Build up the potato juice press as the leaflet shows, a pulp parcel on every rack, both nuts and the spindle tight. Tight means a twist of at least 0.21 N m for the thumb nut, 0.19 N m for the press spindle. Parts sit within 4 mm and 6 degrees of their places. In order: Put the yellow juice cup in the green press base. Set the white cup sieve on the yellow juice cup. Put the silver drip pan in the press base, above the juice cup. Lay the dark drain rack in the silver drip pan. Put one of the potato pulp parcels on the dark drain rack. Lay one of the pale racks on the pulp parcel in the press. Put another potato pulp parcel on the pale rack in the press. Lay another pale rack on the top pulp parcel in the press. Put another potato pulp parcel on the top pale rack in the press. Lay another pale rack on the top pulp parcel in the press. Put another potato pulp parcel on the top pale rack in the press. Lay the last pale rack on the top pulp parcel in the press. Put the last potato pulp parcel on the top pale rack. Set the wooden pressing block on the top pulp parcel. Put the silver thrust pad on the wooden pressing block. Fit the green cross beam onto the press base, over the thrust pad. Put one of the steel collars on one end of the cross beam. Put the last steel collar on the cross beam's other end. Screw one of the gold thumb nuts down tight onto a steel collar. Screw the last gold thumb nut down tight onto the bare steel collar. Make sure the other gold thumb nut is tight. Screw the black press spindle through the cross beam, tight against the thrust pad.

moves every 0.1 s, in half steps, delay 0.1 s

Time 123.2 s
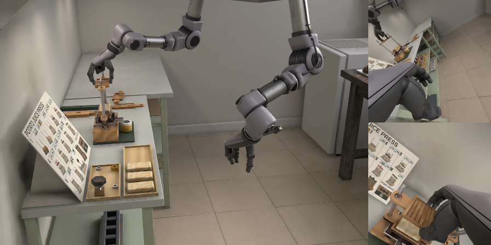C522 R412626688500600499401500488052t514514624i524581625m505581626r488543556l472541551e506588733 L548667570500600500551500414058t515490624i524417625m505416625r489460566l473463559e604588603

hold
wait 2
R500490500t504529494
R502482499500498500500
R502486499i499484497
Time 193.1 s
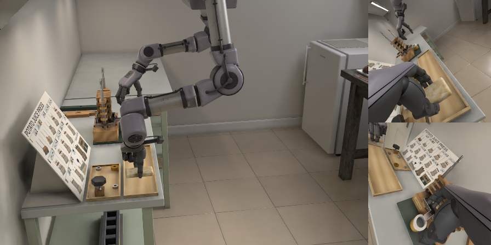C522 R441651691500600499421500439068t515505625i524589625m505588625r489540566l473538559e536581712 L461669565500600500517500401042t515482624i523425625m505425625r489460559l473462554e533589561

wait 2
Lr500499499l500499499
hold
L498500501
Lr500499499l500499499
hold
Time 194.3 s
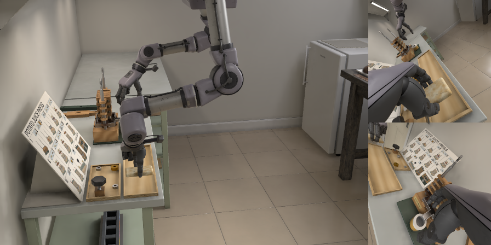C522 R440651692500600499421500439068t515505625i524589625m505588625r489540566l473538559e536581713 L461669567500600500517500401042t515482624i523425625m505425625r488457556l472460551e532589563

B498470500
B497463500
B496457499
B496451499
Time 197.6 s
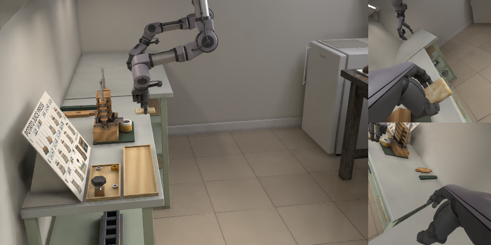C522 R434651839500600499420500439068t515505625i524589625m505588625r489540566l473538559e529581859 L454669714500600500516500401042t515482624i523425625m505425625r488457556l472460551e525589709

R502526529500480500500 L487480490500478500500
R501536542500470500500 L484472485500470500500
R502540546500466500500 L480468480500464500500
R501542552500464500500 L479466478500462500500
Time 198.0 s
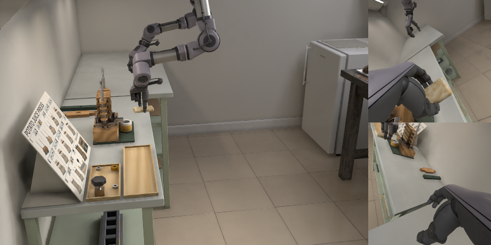C522 R434656844500600500429500430068t515505625i524589625m505588625r489540566l473538559e525580867 L451665712500600500529500404042t515482624i523425625m505425625r488457556l472460551e527588707

R501540552500466500500 L477466480500462500500
R502540549500466500500 L477464480500460500500
R502538546500468500500 L479464478500462500500
R502530536500474500500 L479466478500462500500
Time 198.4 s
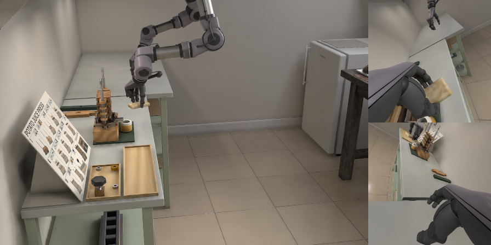C522 R434664855500600500449500414068t515505625i524589625m505588625r489540566l473538559e516578877 L447658708501600500555500416042t515482624i523425625m505425625r488457556l472460551e532586703

R501520524502482499500 L478466481501462502500
R500510510 L480466480498462501500
L479464478498460501500
R500500500500500500500 L478466481500460500500
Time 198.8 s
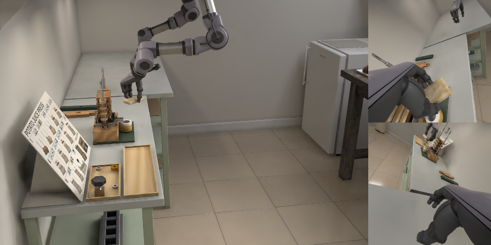C522 R435669860500600500461500408068t515505625i524589625m505588625r489540566l473538559e510579879 L442650703500600500576500435042t515482624i523425625m505425625r488457556l472460551e536585701

L477466480500460500500
L477466480498462501500
L477466480498462501500
L476466481500462500500
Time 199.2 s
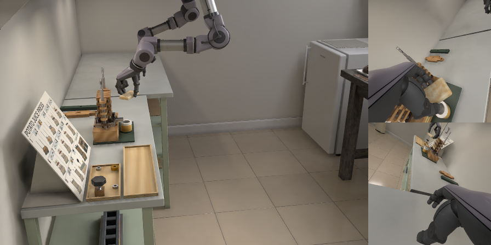C522 R435669860500600500461500408068t515505625i524589625m505588625r489540566l473538559e510579879 L437643699500600500591500459042t515482624i523425625m505425625r488457556l472460551e537584702

L470464480500462500500
L463466478500462500500
L455468476500460500500
L439470476497462500500
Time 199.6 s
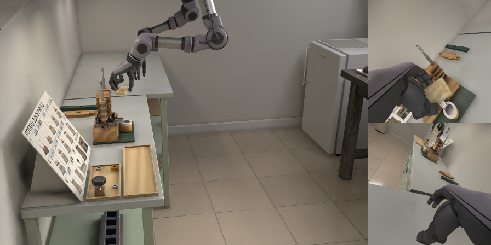C522 R435669860500600500461500408068t515505625i524589625m505588625r489540566l473538559e510579879 L432636694500600501599500486042t515482624i523425625m505425625r488457556l472460551e534586704

L425474476497466500500
L417484480500474500500
L425494484500486500500
L454500492
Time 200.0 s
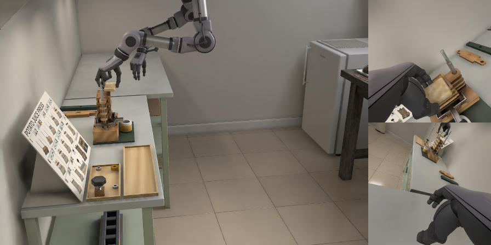C522 R435669860500600500461500408068t515505625i524589625m505588625r489540566l473538559e510579879 L417631689500600501599500510042t515482624i523425625m505425625r488457556l472460551e520590709

L483498498497498500500
L500500500
R501500502
L500502500
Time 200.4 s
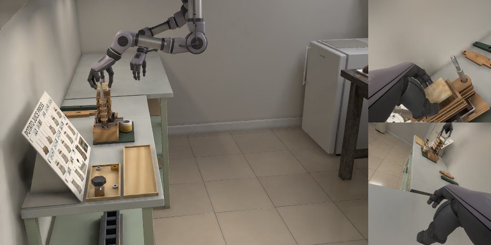C522 R435669860500600500461500408068t515505625i524589625m505588625r489540566l473538559e510579879 L411631688501600500599499513042t515482624i523425625m505425625r488457556l472460551e513591711

L498516501
L498532501
L498532501
L499520498
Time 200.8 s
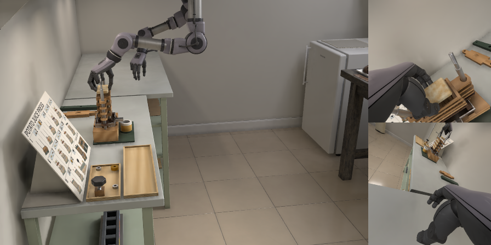C522 R435669860500600500461500408068t515505625i524589625m505588625r489540566l473538559e510579879 L411634689500600500599500513042t515482624i523425625m505425625r488457556l472460551e513591711

L499510498
hold
hold
R482500519 Lt501483497i500509498m500508498
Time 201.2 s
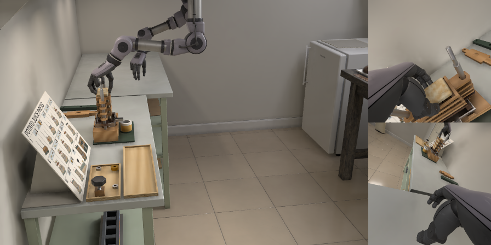C522 R435669860500600500461500408068t515505625i524589625m505588625r489540566l473538559e510579879 L411637688500600500599500513042t515483624i523425625m505425625r488457556l472460551e513591712

R465500536 Lt500494500i500503500m500503500
R458498541 Lt500501500i500499500m500499500
R470498533
R483500518 Li500499500m500499500
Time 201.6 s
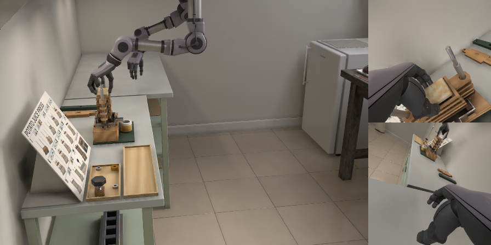C522 R429669866500600500461500408068t515505625i524589625m505588625r489540566l473538559e503578881 L411637688500600500599500513045t515485624i523425625m505425625r488457556l472460551e513591712

R493500508 Lt500501500i500499500m500499500
Lt500503500i500497500m500497500
L500496500t500499500i500502500m500501500r500503510l501503509
L500474500t500499500i500505500m500505500
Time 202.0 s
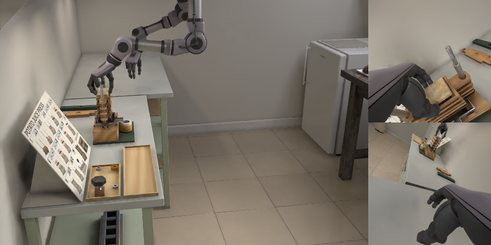C522 R427669868500600500461500408068t515505625i524589625m505588625r489540566l473538559e501578881 L411637688500600500599500513048t515486624i523423625m505422625r488457556l472460551e513591712

L500448500m500505500
L500426500t500494500i500502500m500501500
L500414500t501481497i499507498m500506498r500499498l500499498
L500410500t500499500i500501500m500501500r500500501l500499500
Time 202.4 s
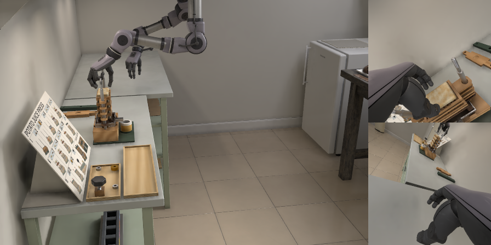C522 R427669869500600500461500408068t515505625i524589625m505588625r489540566l473538559e501578881 L411628688500600500599500513042t515484624i523427625m505426625r489460566l473463560e512591710

L500416500t500502501r500500501
L500434500t500505501l500500501
L498454501
L500476500t500499500
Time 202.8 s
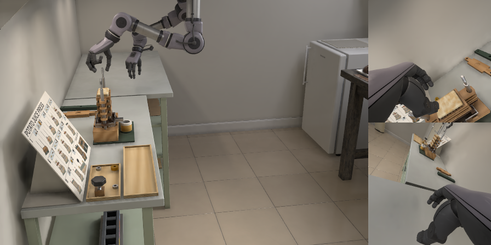C522 R427669868500600500461500408068t515505625i524589625m505588625r489540566l473538559e501578881 L411611688500600500599500513036t515480624i523428625m505428625r489460566l473462559e509590707

L500492500
hold
hold
B501501501
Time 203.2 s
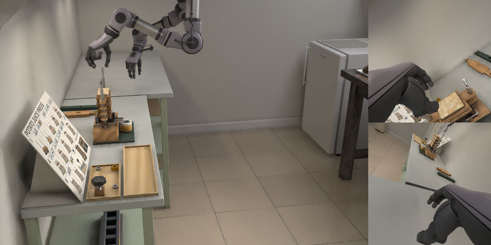C522 R427669868500600500461500408068t515505625i524589625m505588625r489540566l473538559e501578881 L411608688500600500599500513036t515479624i523428625m505428625r489460566l473462559e508590706

B505505507
B512512518
L498498497 B521521533
B529530546
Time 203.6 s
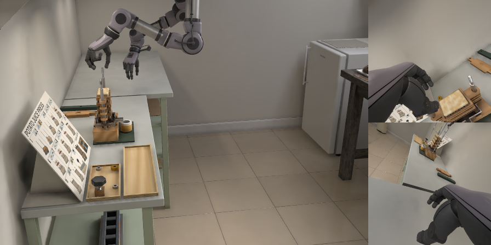C522 R422669863500600500465500407068t515505625i524589625m505588625r489540566l473538559e497578879 L412608682500600500599500516036t515479624i523428625m505428625r489460566l473462559e508590703

B536537556
B541543565
B544546569
B545548572
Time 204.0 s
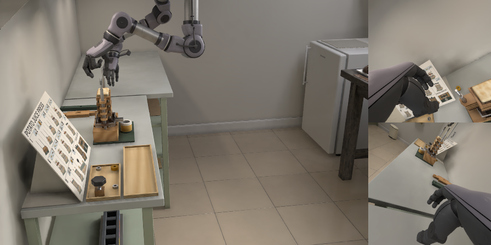C522 R396669827500600500481500402068t515505625i524589625m505588625r489540566l473538559e470578859 L417608648500600500595500533036t515479624i523428625m505428625r489460566l473462559e508590687

B546550574
B544548571
B540543565
B536538558
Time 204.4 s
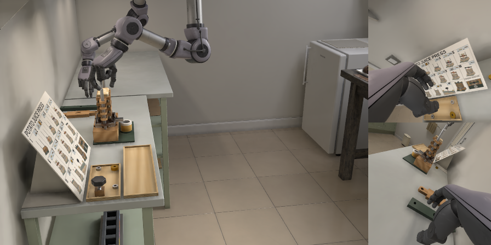C522 R374669779500600500502500400068t515505625i524589625m505588625r489540566l473538559e439578825 L431608608500600500586500552036t515479624i523428625m505428625r489460566l473462559e513590665

B530531548
B522522535
B514514522
B506506509
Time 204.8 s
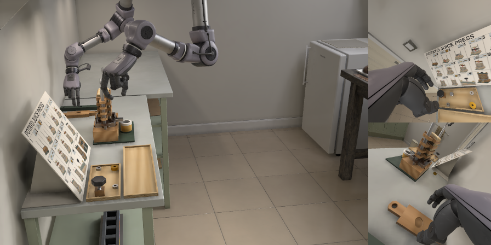C522 R365669747500600500515500401068t515505625i524589625m505588625r489540566l473538559e423578798 L444608585500600500578500562036t515479624i523428625m505428625r489460566l473462559e519590651

hold
hold
hold
hold
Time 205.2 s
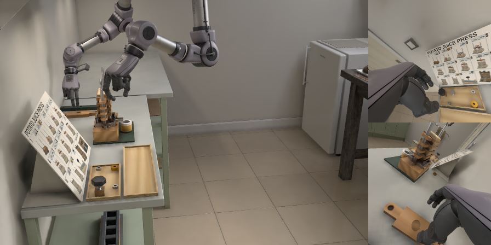C522 R365669746500600500515500401068t515505625i524589625m505588625r489540566l473538559e421578796 L445608584500600500578500563036t515479624i523428625m505428625r489460566l473462559e519590649

hold
hold
R500526507
R500550513500502500500
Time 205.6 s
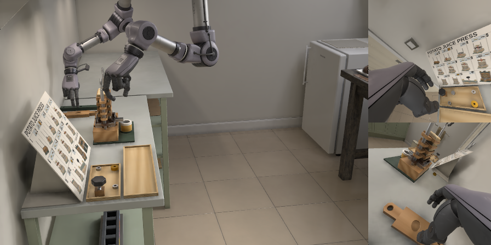C522 R365669746500600500515500401068t515505625i524589625m505588625r489540566l473538559e421578796 L445608584500600500578500563036t515479624i523428625m505428625r489460566l473462559e519590649

R498560511
R496552505
R498542501
R500530500t500501500i500499500m500498500
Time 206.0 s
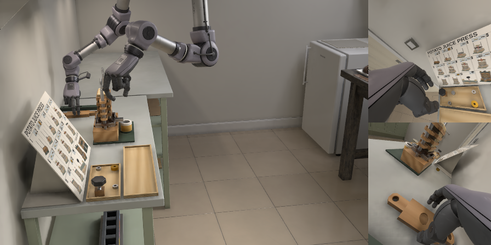C522 R364681748500600500514500401068t515505625i524589625m505588625r489540566l473538559e418581788 L445608584500600500578500563036t515479624i523428625m505428625r489460566l473462559e519590649

R500518500t500505500i500495500m500495500
R500508500t500508500i499492500m500492500
R500502500t500510500i499490500m500490500
Rt500498500i500495500m500495500
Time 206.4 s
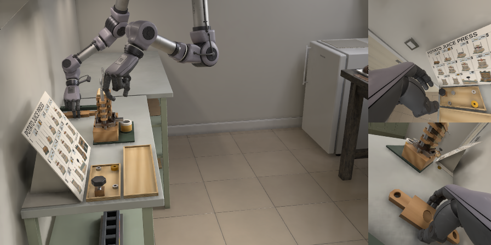C522 R365685748500600500514500401057t515510625i524582625m505582625r489540566l473538559e417583783 L445608584500600500578500563036t515479624i523428625m505428625r489460566l473462559e519590649

Rt501500500i500500499m500499500
Rt501513499i500496500m500495499r500500499l500500499
Rt502527496i499490499m500490497r500500497l500500497
Rt502533493i499485498m500486496
